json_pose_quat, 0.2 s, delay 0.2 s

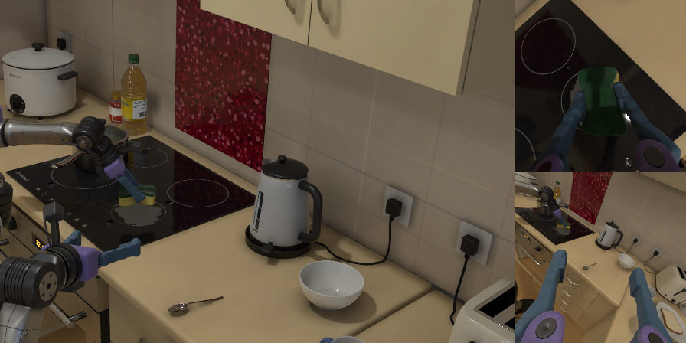R 404 -101 335, 30 93 -23, 95 -27 12, 100. L 322 564 93, 55 18 -82, 30 -95 0, 40. Camera 678 -1149 990, -2 90 -43, 100 5 6
{"right": {"position": [0.404, -0.101, 0.335], "rotation": [0.336, -0.602, -0.500, -0.524], "gripper": 0.100}, "left": {"position": [0.322, 0.564, 0.093], "rotation": [0.048, -0.942, -0.147, -0.298], "gripper": 0.040}}

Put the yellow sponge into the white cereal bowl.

{"right": {"position": [0.404, -0.102, 0.335]}, "left": {"position": [0.378, 0.489, 0.114], "rotation": [0.041, -0.944, -0.123, -0.304], "gripper": 0.039}}
